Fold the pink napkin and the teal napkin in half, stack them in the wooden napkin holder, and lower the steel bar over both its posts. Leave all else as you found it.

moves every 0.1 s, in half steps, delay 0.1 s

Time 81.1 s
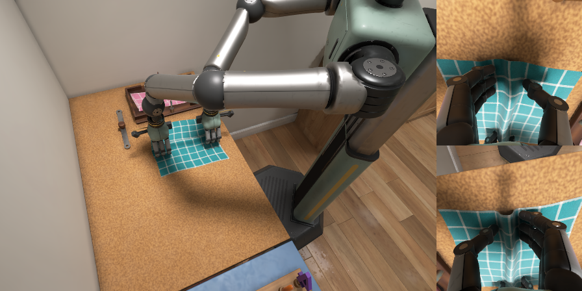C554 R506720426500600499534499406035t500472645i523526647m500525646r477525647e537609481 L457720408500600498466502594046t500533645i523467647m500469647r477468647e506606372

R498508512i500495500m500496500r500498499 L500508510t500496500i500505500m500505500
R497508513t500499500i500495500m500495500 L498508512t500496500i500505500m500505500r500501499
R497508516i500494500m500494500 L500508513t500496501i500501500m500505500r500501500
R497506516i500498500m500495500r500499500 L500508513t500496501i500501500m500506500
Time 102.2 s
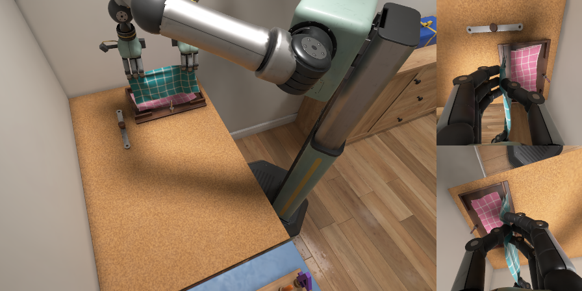C554 R483664467500600500524500403000t500494642i523500644m500511646r477499644e531567517 L433664454500600500475500597000t500494641i523477646m500478647r477482645e472571395

hold
hold
hold
hold
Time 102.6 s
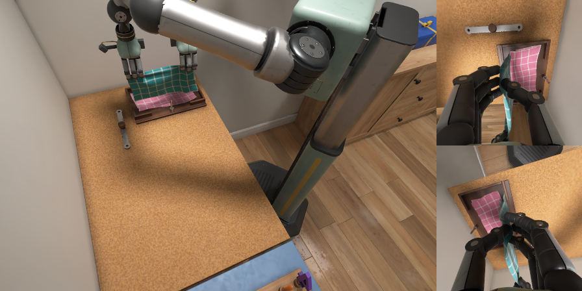C554 R482665468501600500524500403000t500494642i523500644m500511646r477499644e531567517 L432665455500600500475500597000t500494641i523477646m500478647r477482645e472572395

hold
hold
hold
R498498524500496500500 L499498520503496503500
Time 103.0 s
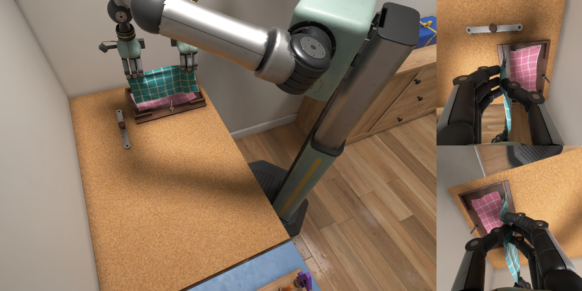C554 R482664468500600500524500403000t500494642i523500644m500511646r477499644e531567517 L432665455500600500475500597000t500494641i523477646m500478647r477482645e472572395

R490498549500492500500 L494496542507494504500
R486498567500492500500 L491496555507494504500
R484498572499492502500 L489498561509494505500
R483498574499494502500 L489498561509494505500
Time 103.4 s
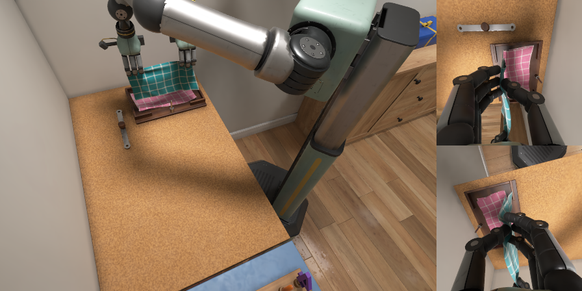C554 R480665474501600500527500404000t500494642i523500644m500511646r477499644e532567521 L431665460499600503473497596000t500494641i523477646m500478647r477482645e473573400

R484498572502494501500 L488498558509494505500
R484496570502494501500 L488496558510494503500
R485496571500494500500 L490496556512492505500
R486498564500494500500 L492498550509494505500
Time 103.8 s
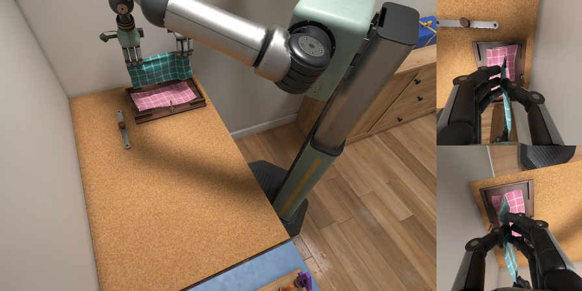C554 R475664492500600500533500405000t500494642i523500644m500511646r477499644e536567527 L427664475495599510468489594000t500494641i523477646m500478647r477482645e475576409

R489498551502494501500 L494498542507496504500
R495498527 L498498524
R498498512 L499498507
L501498498502500501500
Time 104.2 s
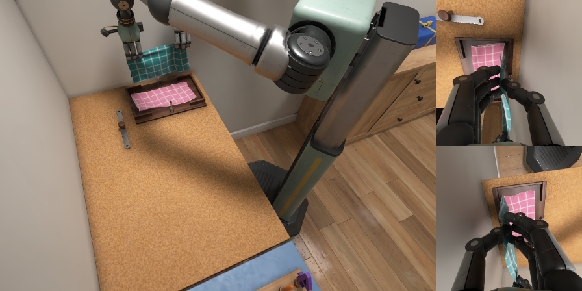C554 R472664503500600500536500407000t500494642i523500644m500511646r477499644e537567530 L425664485493599515465483592000t500494641i523477646m500478647r477482645e477578416

hold
hold
hold
hold
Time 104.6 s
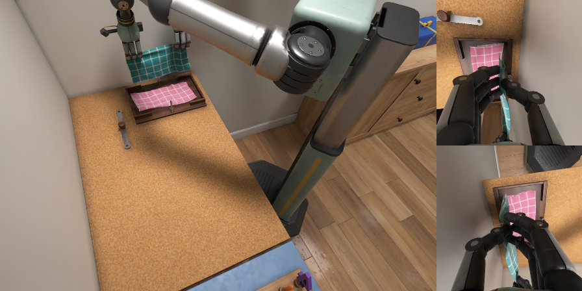C554 R472664503500600500536500407000t500494642i523500644m500511646r477499644e537567530 L424664485492598516465482592000t500494641i523477646m500478647r477482645e477578416

hold
hold
hold
hold
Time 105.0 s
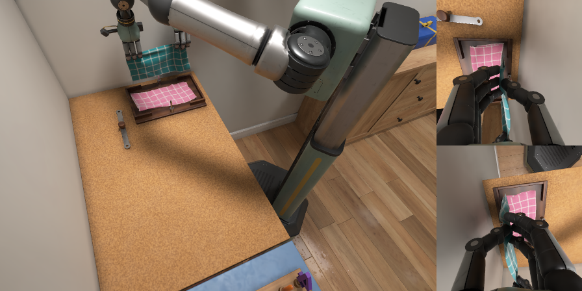C554 R472664503500600500536500407000t500494642i523500644m500511646r477499644e537567530 L424664485492598516465482592000t500494641i523477646m500478647r477482645e477578416

hold
hold
hold
hold
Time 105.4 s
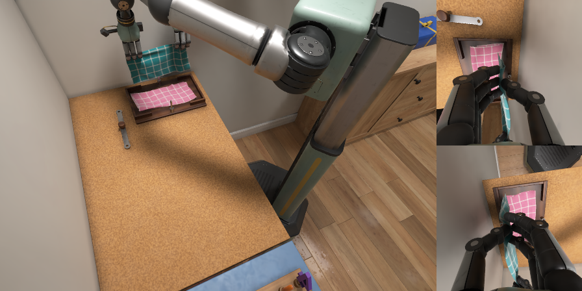C554 R472664503500600500536500407000t500494642i523500644m500511646r477499644e537567530 L424664485492598516465482592000t500494641i523477646m500478647r477482645e477578416

hold
hold
hold
hold
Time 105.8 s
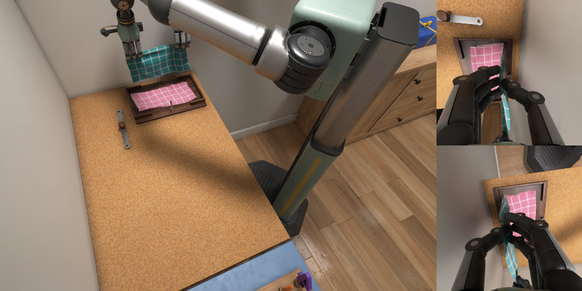C554 R472664503500600500536500407000t500494642i523500644m500511646r477499644e537567530 L424664485492598516465482592000t500494641i523477646m500478647r477482645e477578416

hold
hold
hold
hold
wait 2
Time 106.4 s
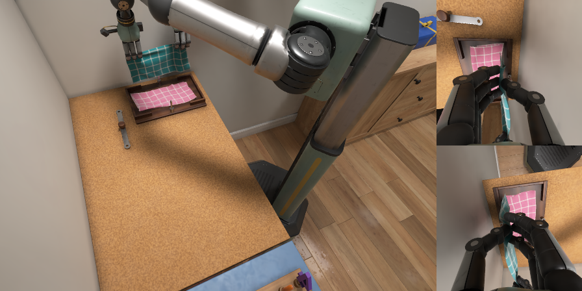C554 R472664503500600500536500407000t500494642i523500644m500511646r477499644e537567530 L424664485492598516465482592000t500494641i523477646m500478647r477482645e477578416

hold
hold
hold
hold
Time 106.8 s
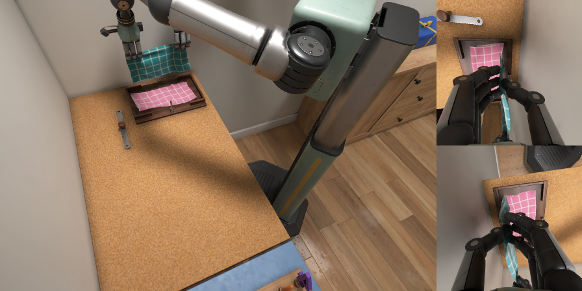C554 R472664503500600500536500407000t500494642i523500644m500511646r477499644e537567530 L424664485492598516465482592000t500494641i523477646m500478647r477482645e477578416

hold
hold
hold
hold
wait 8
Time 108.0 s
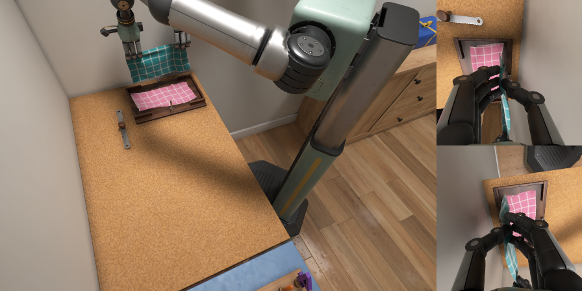C554 R472664503500600500536500407000t500494642i523500644m500511646r477499644e537567530 L424664485492598516465482592000t500494641i523477646m500478647r477482645e477578416

hold
hold
hold
hold
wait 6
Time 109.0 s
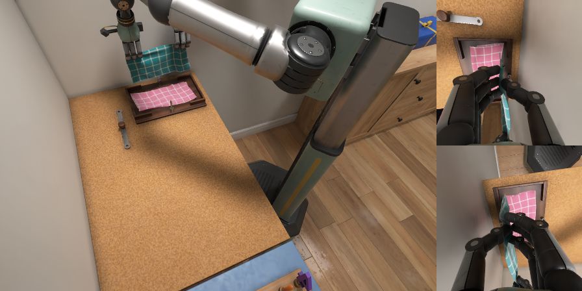C554 R472664503500600500536500407000t500494642i523500644m500511646r477499644e537567530 L424664485492598516465482592000t500494641i523477646m500478647r477482645e477578416

hold
hold
hold
hold
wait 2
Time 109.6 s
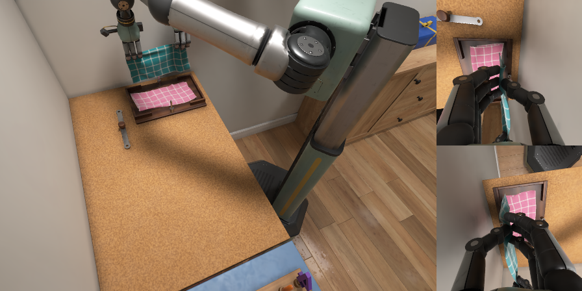C554 R472664503500600500536500407000t500494642i523500644m500511646r477499644e537567530 L424664485492598516465482592000t500494641i523477646m500478647r477482645e477578416

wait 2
R500522497 L501522496502498501500
R495546496e483526486 L497546495503498503500
R493558496 L492560494506500502500
R491560495 L491558495506500502500
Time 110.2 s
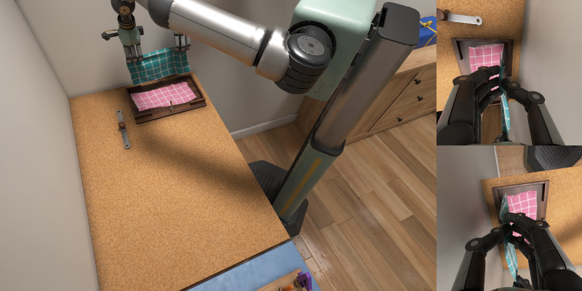C554 R472669503500600500536500407000t500494642i523500644m500511646r477499644e536569529 L424669484491598517465481592000t500494641i523477646m500478647r477482645e476581415

R494552498 L494550495
R497540497 L500540497503500503500
R501530498 L501530498
R504524498 L503522497
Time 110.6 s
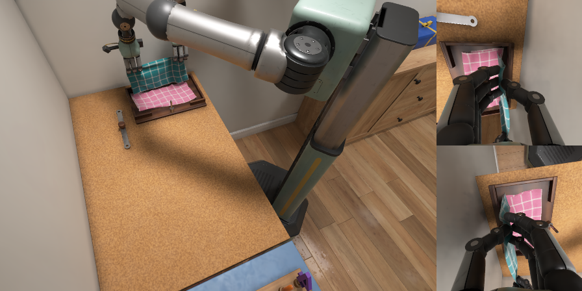C554 R469681503500600500536500407000t500494642i523500644m500511646r477499644e533576527 L422681484490598519465478591000t500494641i523477646m500478647r477482645e475588413

R505518494 L506518492
R507516488 L510516488
R510516485 L510514485
R510516485 L508514484
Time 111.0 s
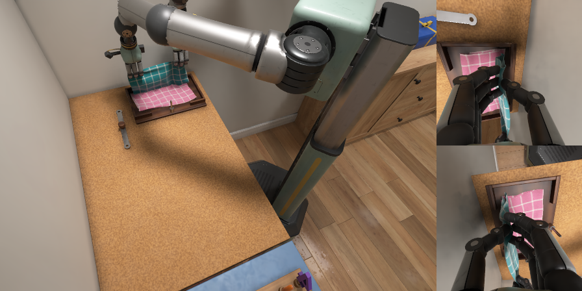C554 R470686501500600500536500407000t500494642i523500644m500511646r477499644e532579527 L422686483490597520465478591000t500494641i523477646m500478647r477482645e474591412

R505516494 L506516492
R500518503 L502518501
R498518509 L499520507
R501516508 L499518507
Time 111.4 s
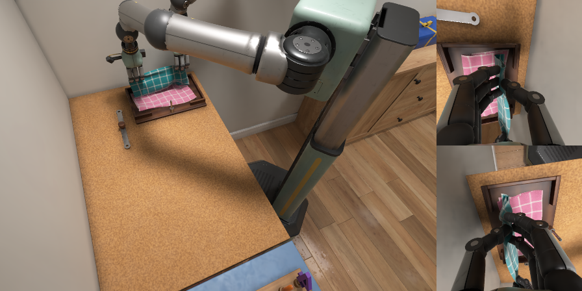C554 R471690500500600500536500407000t500494642i523500644m500511646r477499644e532582526 L423690481490597520465478591000t500494641i523477646m500478647r477482645e474593410

R502510504 L502508504
L503502500
R503498500
hold
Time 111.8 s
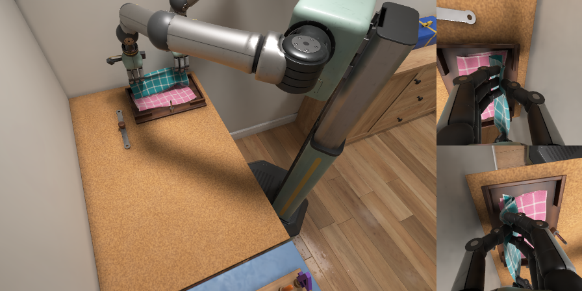C554 R470692501500600500536500407000t500494642i523500644m500511646r477499644e531584526 L422692483490597520465478591000t500494641i523477646m500478647r477482645e475595413

hold
hold
R511512483506500505500 L513510482504500501500
R520524467512498510500 L522522464509500505500
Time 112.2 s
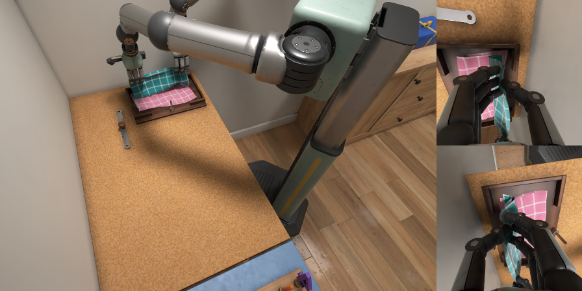C554 R470692501500600500536500407000t500494642i523500644m500511646r477499644e531584526 L422692483490597520465478591000t500494641i523477646m500478647r477482645e475595413

R526530456515498513500 L524528452511498506500
R526528456517498514500 L523526454512498505500
R525530458517498514500 L523528457512498505500
R525532461517498514500e480512458 L526530459510498503500
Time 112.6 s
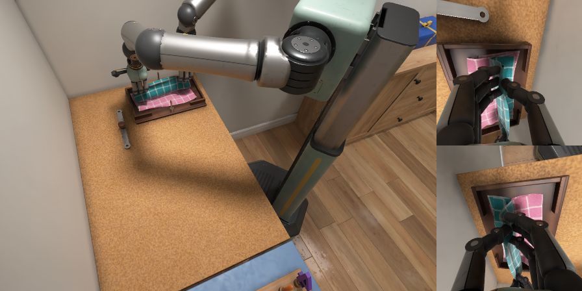C554 R475699492490599512537515408000t500494642i523500644m500511646r477499644e530586524 L427699473486595528465469588000t500494641i523477646m500478647r477482645e470597396

R525532461518498513500e478520451 L527530458510498503500
R525530461518498513500e480526449 L525526458512498505500
R525528461517498514500 L523526460510500503500
R522524467514498512500e488536464 L522524464507500504500
